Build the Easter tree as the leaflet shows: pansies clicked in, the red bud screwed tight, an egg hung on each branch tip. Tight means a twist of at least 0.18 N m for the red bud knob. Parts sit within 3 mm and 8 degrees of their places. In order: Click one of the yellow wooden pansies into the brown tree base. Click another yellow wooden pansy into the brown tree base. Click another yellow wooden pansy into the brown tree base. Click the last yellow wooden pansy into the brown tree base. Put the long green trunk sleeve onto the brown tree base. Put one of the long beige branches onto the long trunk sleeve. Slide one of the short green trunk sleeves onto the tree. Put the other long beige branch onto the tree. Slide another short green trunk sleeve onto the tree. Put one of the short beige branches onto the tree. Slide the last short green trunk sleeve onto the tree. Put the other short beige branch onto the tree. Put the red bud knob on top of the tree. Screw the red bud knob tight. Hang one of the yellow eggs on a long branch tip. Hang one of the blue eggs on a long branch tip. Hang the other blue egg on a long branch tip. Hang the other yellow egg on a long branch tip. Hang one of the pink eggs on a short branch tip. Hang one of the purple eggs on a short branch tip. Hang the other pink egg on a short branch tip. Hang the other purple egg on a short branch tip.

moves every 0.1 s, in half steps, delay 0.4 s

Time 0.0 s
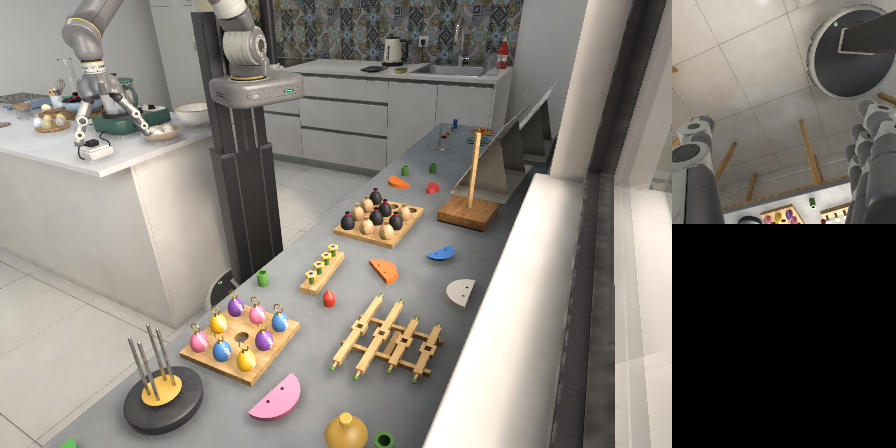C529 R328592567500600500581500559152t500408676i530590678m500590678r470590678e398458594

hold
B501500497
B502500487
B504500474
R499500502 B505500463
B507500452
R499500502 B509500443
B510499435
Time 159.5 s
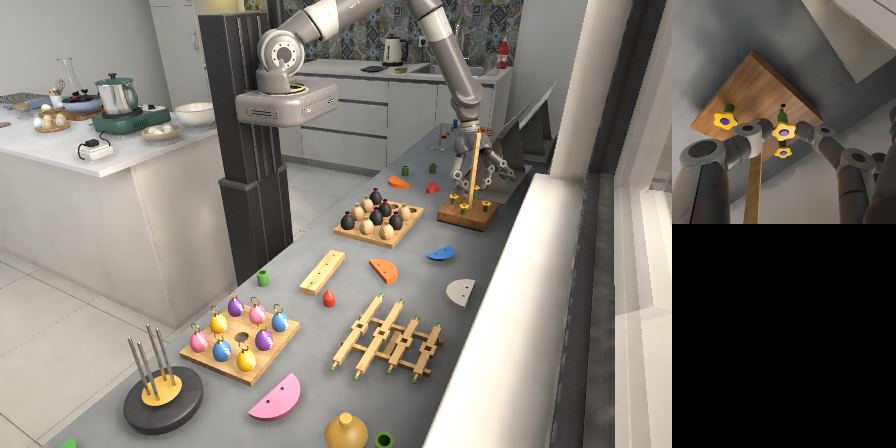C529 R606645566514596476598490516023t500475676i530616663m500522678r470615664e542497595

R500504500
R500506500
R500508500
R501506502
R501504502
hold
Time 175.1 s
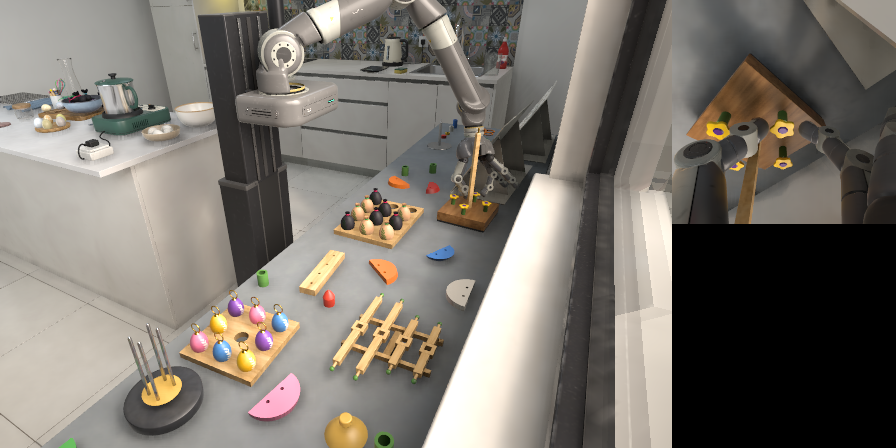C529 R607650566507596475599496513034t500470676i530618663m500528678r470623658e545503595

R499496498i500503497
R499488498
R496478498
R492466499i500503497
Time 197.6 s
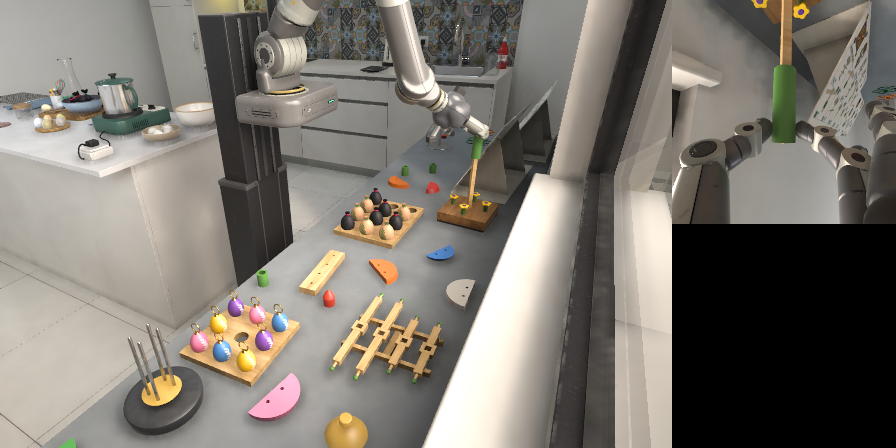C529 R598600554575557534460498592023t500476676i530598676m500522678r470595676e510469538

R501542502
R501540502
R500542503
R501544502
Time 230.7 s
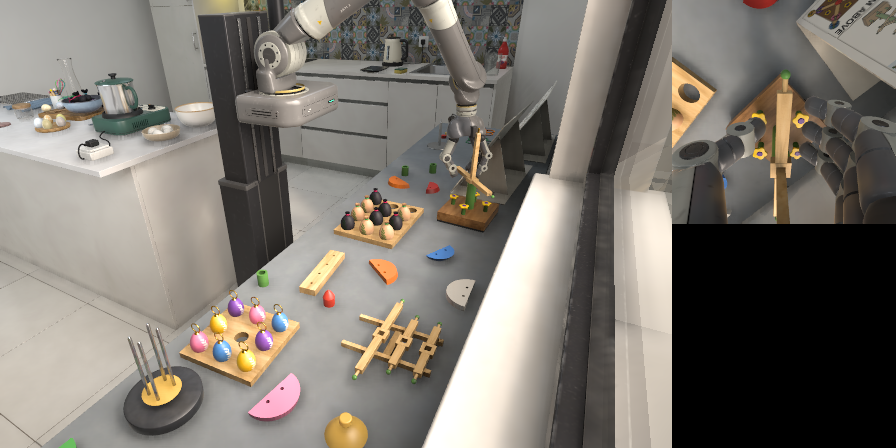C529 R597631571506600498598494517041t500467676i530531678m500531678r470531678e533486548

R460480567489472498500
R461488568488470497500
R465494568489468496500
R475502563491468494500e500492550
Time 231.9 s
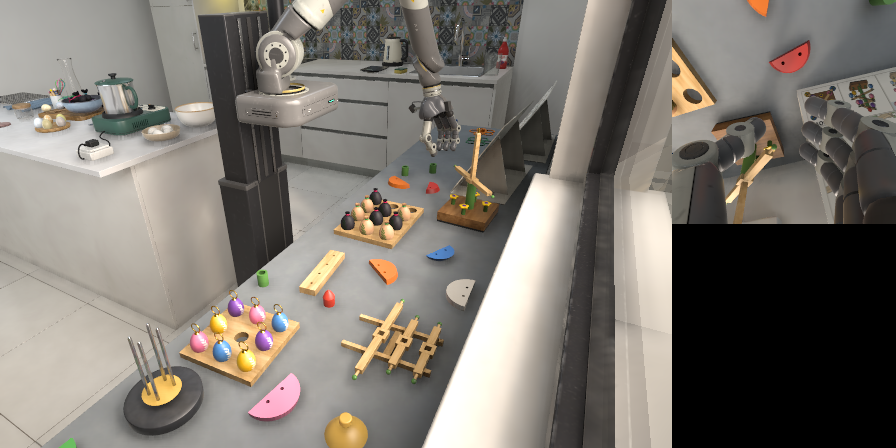C529 R584625606521597487573493568041t500467676i530531678m500531678r470531678e529475579

R494514556493468490500
R497516557494468489500
R497520557496468491500e506520538
R500524554496468491500
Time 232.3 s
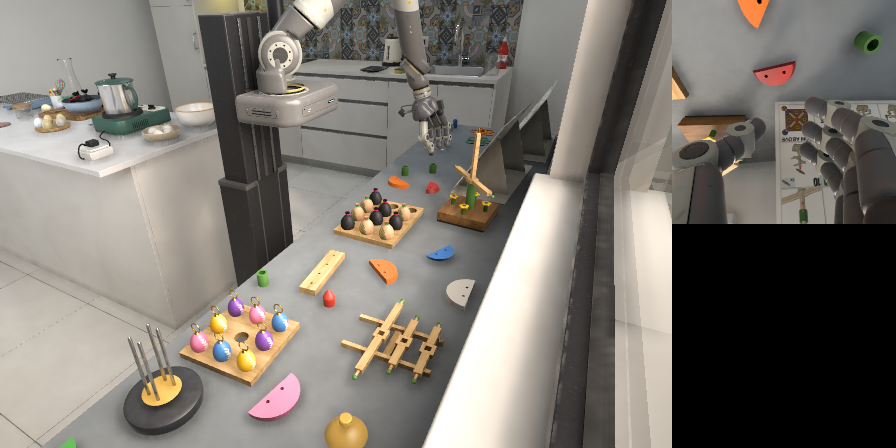C529 R582628620531594489550494586041t500467676i530531678m500531678r470531678e529477590

R506526552496468491500
R507528550498468491500
R506530545498470491500
R508532538498474491500
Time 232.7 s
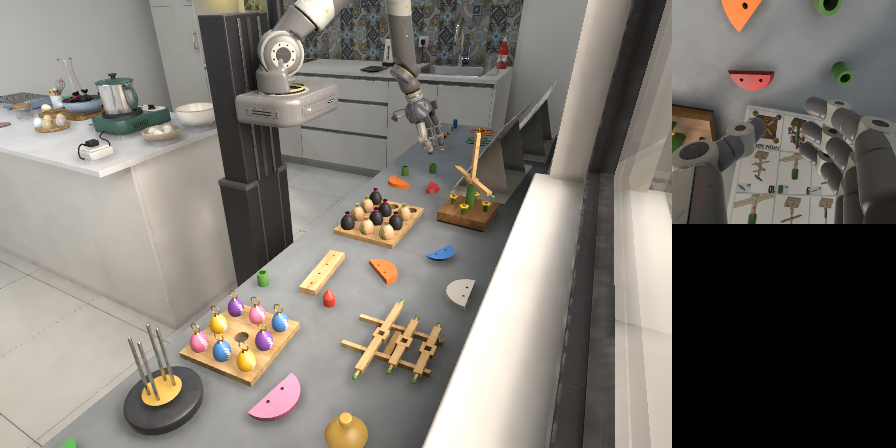C529 R583632633540592494527495596041t500467676i530531678m500531678r470531678e530481600

R510534537501476492500
R509530533502478493500
R509526528501480494500
R507522522501484494500
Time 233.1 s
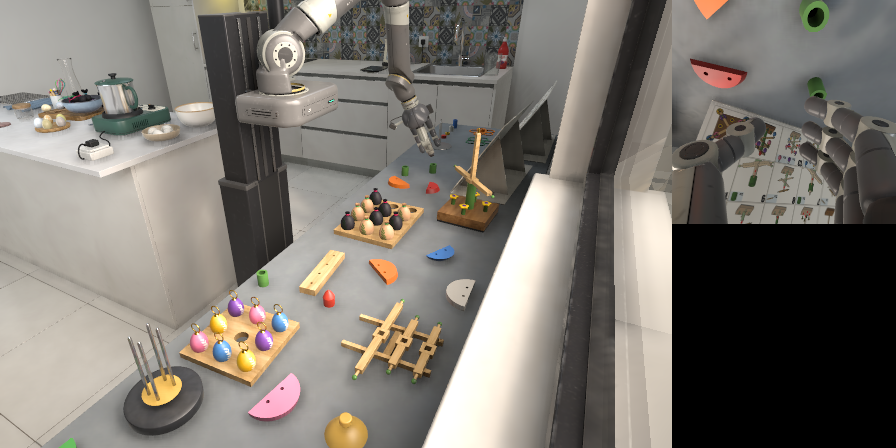C529 R584638642545589500507496600041t500467676i530531678m500531678r470531678e534488606

R505520521501486494500
R506514515500488497500
R504512512500490497500
R502508509500494497500
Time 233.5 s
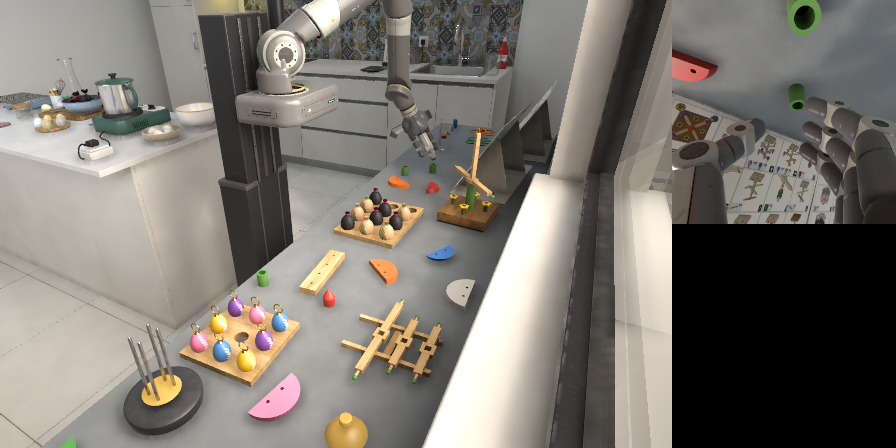C529 R586645649549587508491496599041t500467676i530531678m500531678r470531678e537495607

R499504506
R500502503500498500500
hold
R500500497
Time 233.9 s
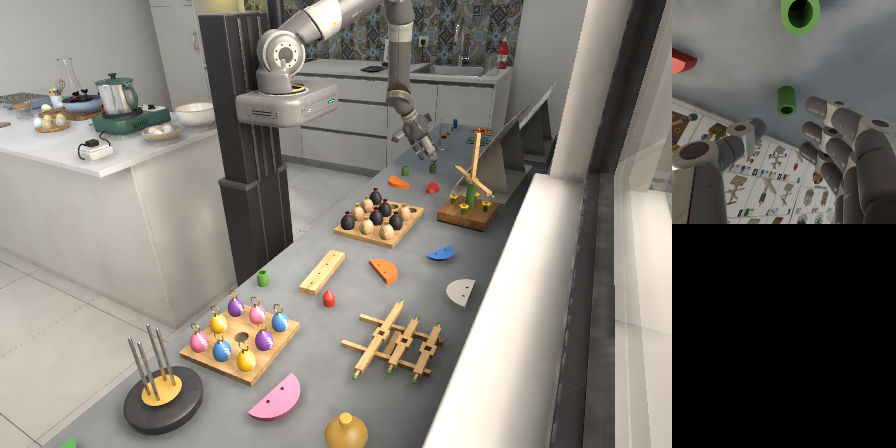C529 R587648653550586512482497598041t500467676i530531678m500531678r470531678e539498608

hold
hold
hold
R500502500
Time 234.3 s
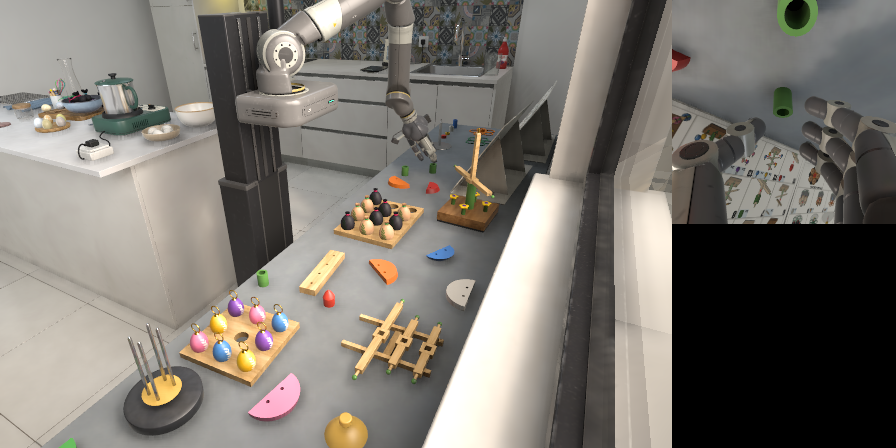C529 R588649653550586512481497598041t500467676i530531678m500531678r470531678e539498607

R503506500
R504512502
R504516502
R507520502
R507522502
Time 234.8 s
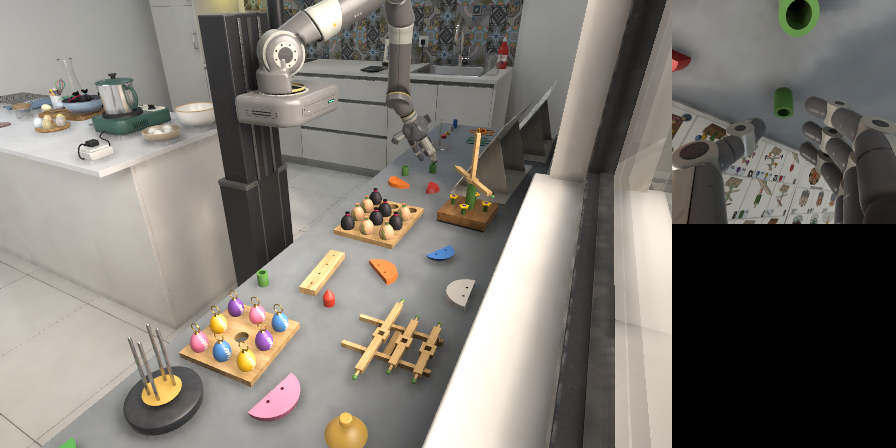C529 R588649653550586512481497598041t500467676i530531678m500531678r470531678e540499607

R507522502
R506518501
R503518500
R503514500
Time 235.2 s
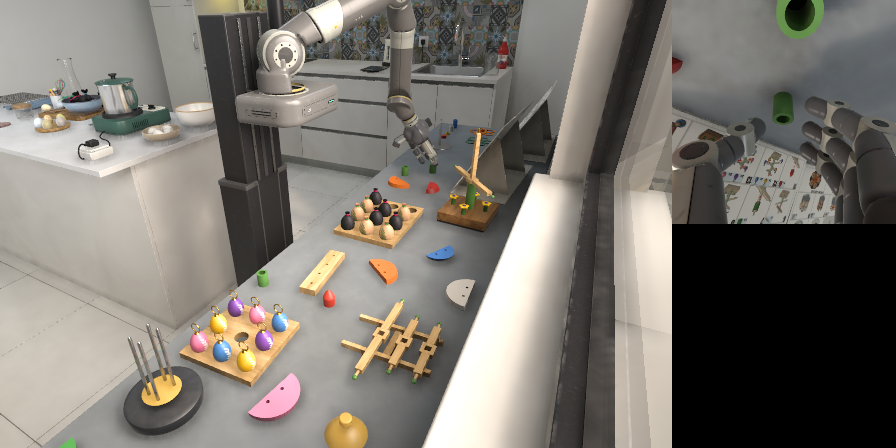C529 R589654654550586512481497598041t500467676i530531678m500531678r470531678e542503608

R503510500
R500508500
R500506500
R501502502
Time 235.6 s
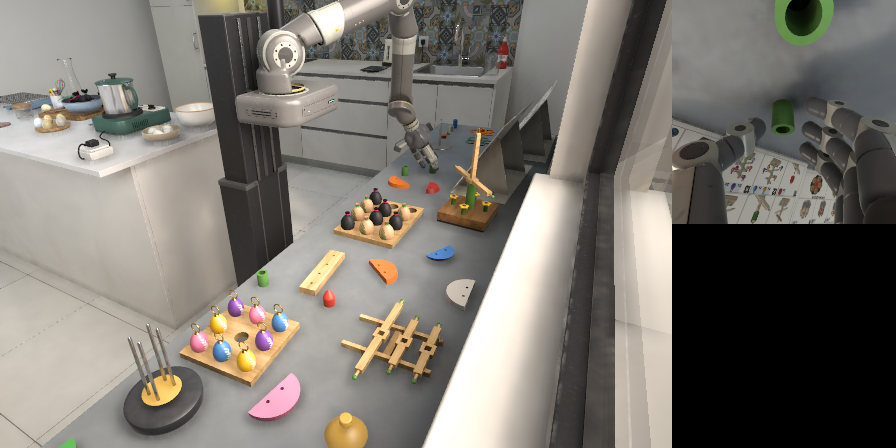C529 R590658654550586512481497598041t500467676i530531678m500531678r470531678e543507608

R503502500
hold
hold
Rt500504500i500496500m500496500r500495500
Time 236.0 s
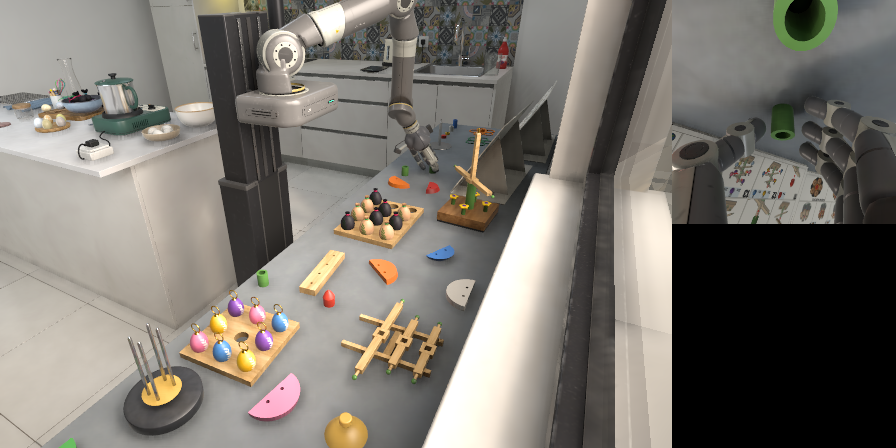C529 R590659654550586513481496598041t500467676i530531678m500531678r470531678e544508608

Rt500505500i500495500m500495500
R500502497t500505500r500495500
Rt500505500i500495500m500495500r500495500
Rt500505500i500495500m500495500r500495500
Rt500505500i500495500m500495500r500495500
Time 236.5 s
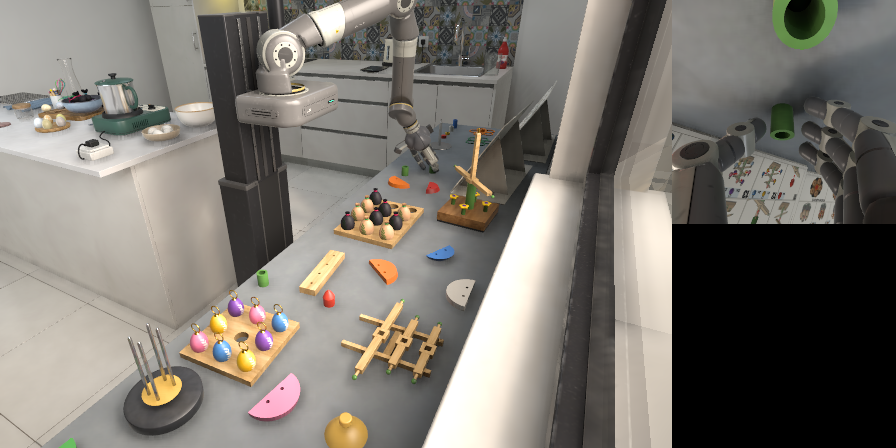C529 R591659654550586513481496598036t500469676i530529678m500529678r470528678e544508608

Rt500505500i500495500m500495500r500495500
Rt500501500i500494500m500499500r500495500
Rr500495500
Rt500499500i500494500r500495500
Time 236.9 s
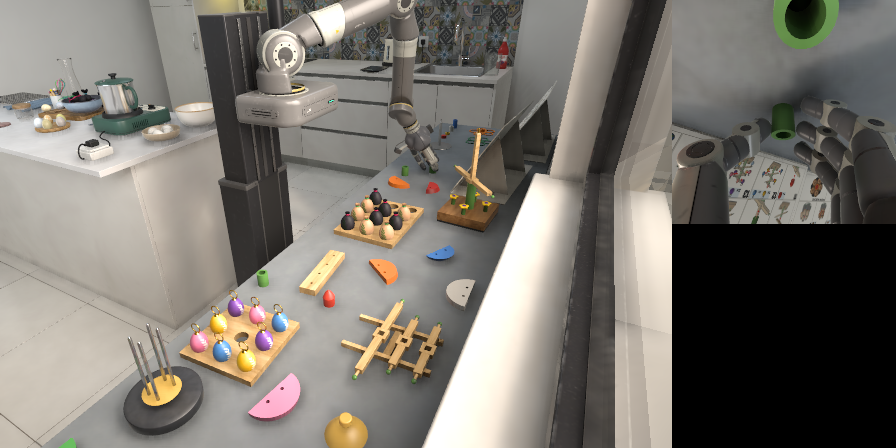C529 R591659654550586513481496598025t500475676i530526678m500523678r470522678e544508608

Ri500494500r500494500
Ri500494500r500494500
Ri500493500r500494500
Ri500493500r500494500
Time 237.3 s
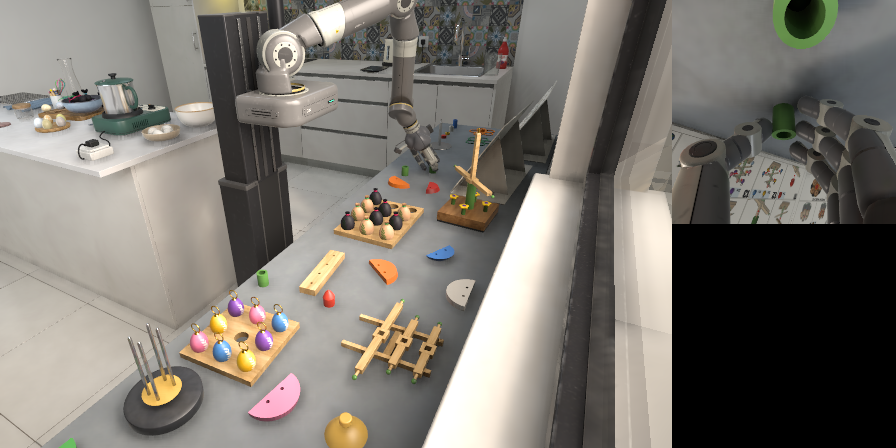C529 R591659654550586513481496598025t500475676i530523679m500523678r470517678e544508608

Ri500493499r500495500
Ri500492499
R500504497i500492499
R499502498
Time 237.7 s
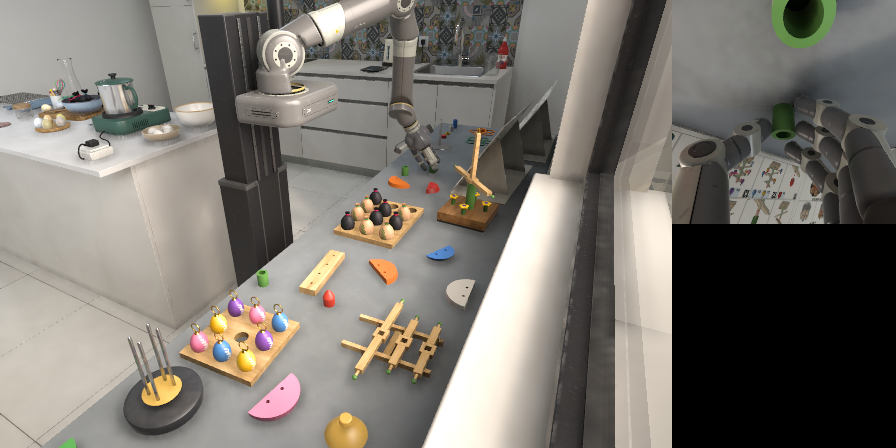C529 R590659654550586513481496598026t500474676i530518679m500523678r470510678e544508608

R499496498i500494500
R502490499t500502499i500499499r500499499
R500484500t500505498i500499499m500497499r500497499e492486506
R499482498t500504499r500498499e491482504
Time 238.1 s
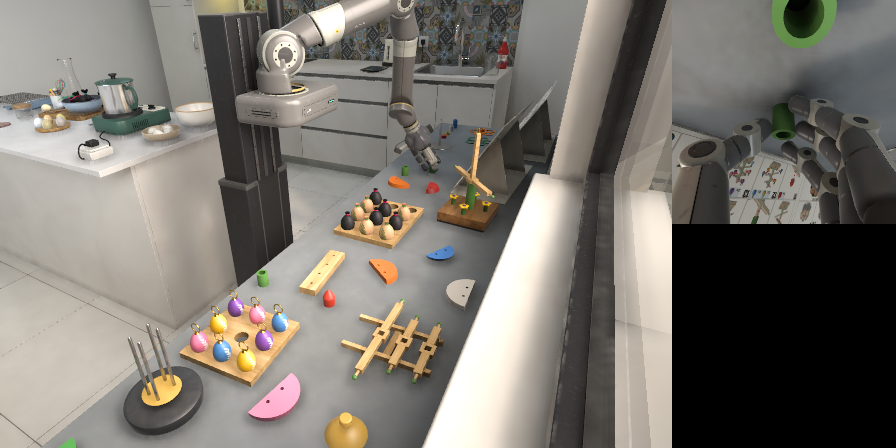C529 R590659654550586513481496598026t500474676i530511678m500523678r470507678e544508608

R499482498e493482500
R502480499e493482500
R500488500
hold
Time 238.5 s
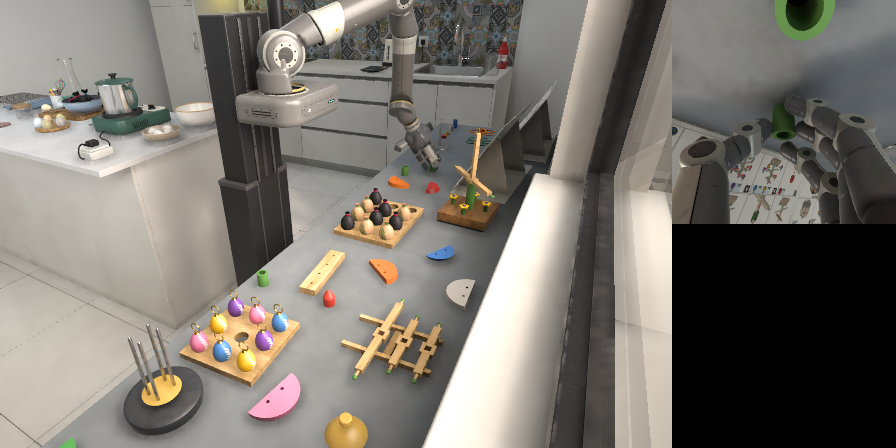C529 R590655654550586513481497598024t500476676i530509677m500523678r470505677e542505609

R500500500
hold
R499498498
R499494496
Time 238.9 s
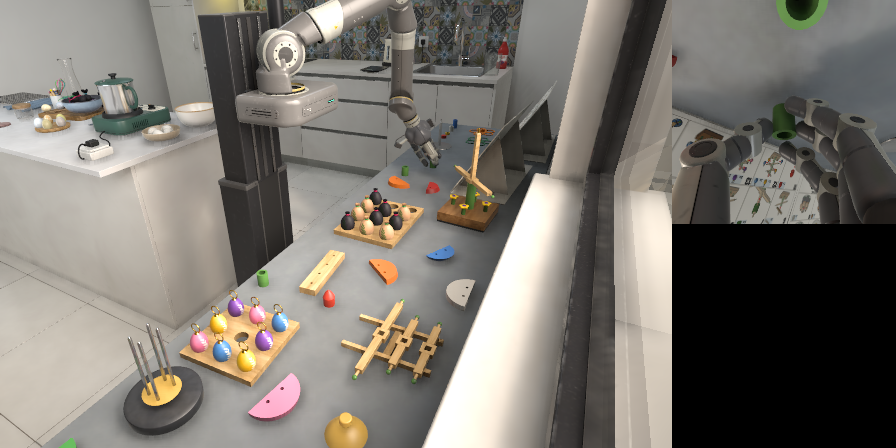C529 R590653654550586513481497598024t500476676i530509677m500523678r470505677e541503609

R500488493
R498478487
R493470480
R494458475
R496448471
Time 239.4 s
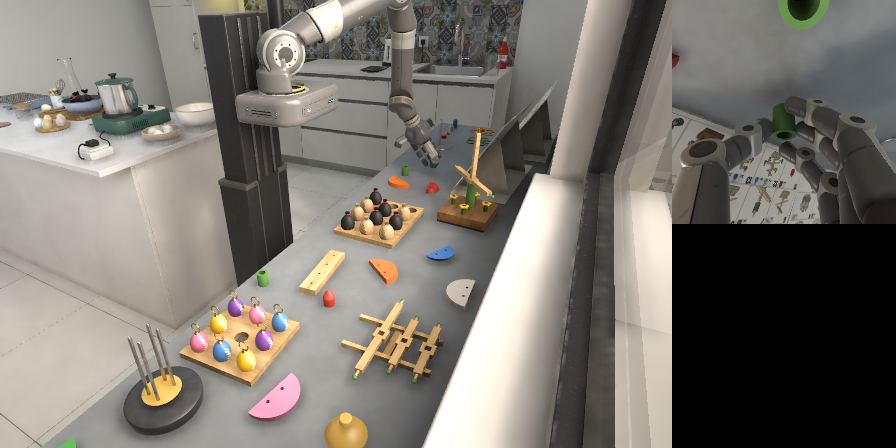C529 R591652653550586513481497598024t500476676i530509677m500523678r470505677e541502608

R498440460
R498436450500502500500e470438463
R503436440t500503499m500496499r500499500e468438459
R506436434500504500500t500504499i500499500e464440455
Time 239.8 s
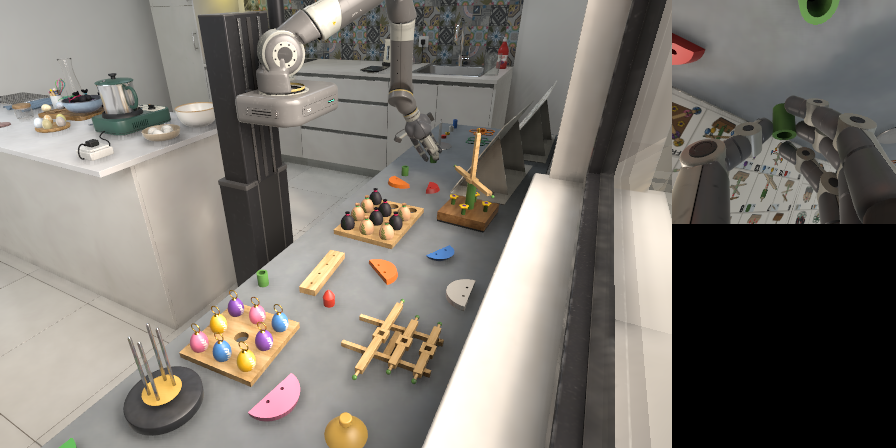C529 R589643648550586513481496598024t500476676i530509677m500523678r470505677e538493603

R505438429t500505499m500495499r500498500e462442451
R504440428501504502500e460446452
R504442428501504502500e457448455
R505442426500504500500i500499499m500493498r500499499e452452458
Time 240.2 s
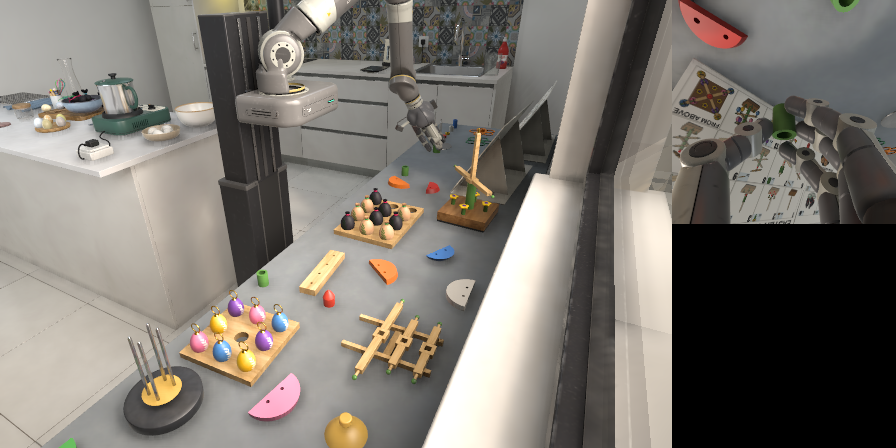C529 R589629635551585512483496598024t500476676i530509677m500523678r470505677e531479593

R507442428500504500500t500505499e450454462
R504442428500504500500e448456466
R504442428500504500500
R505440426500504500500
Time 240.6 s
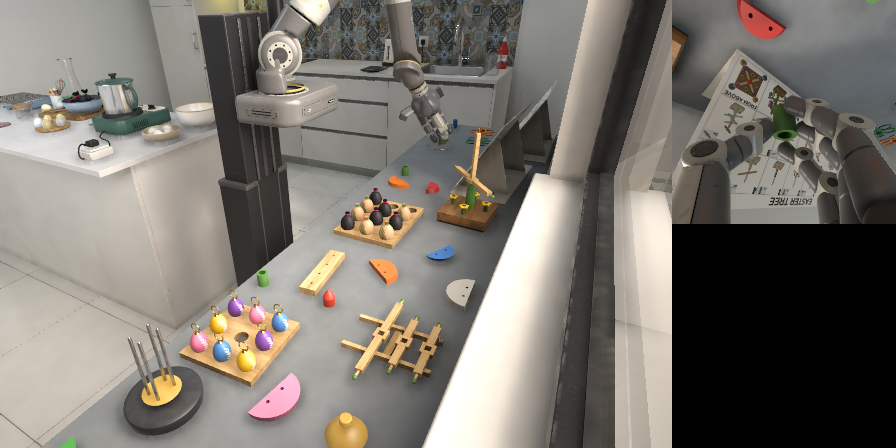C529 R590615619551585511485495599023t500477676i530508677m500524679r470503677e521468583

R505440426501504502500
R507442428501504502500
R507446428500504500500
R505450426500504500500
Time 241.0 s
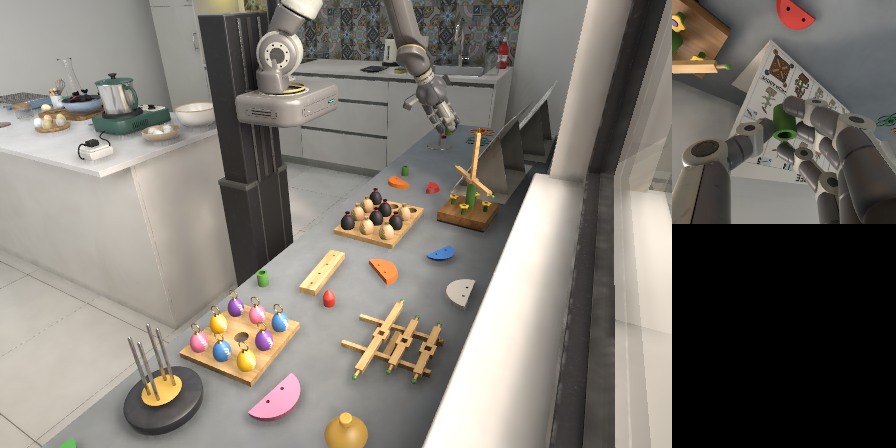C529 R591602603551585510488495599023t500477676i530507676m500524679r470503676e509458575

R508456427500504500500
R509462428t500503499i500500501r500500501
R512472432t500502499i500501501m500494498r500501501
R511478434
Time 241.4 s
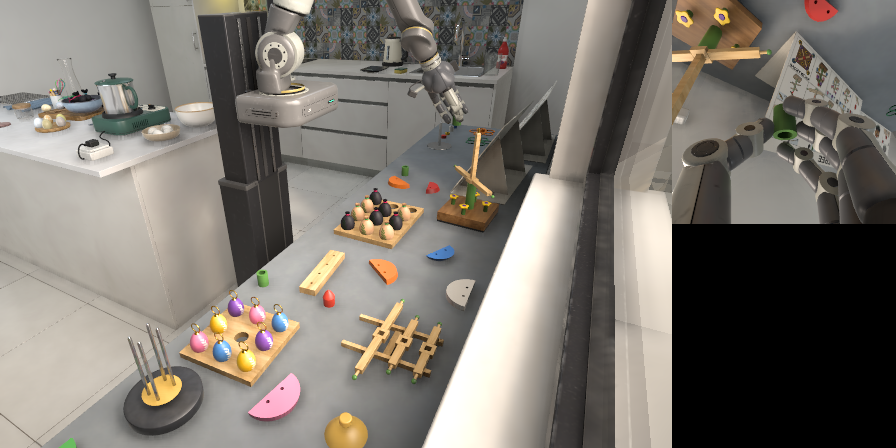C529 R592590587551585509491494599023t500477676i530508676m500524679r470503676e497452572

R510482440t500502499e493500473
R510484446m500495499
R507490452
R510496460
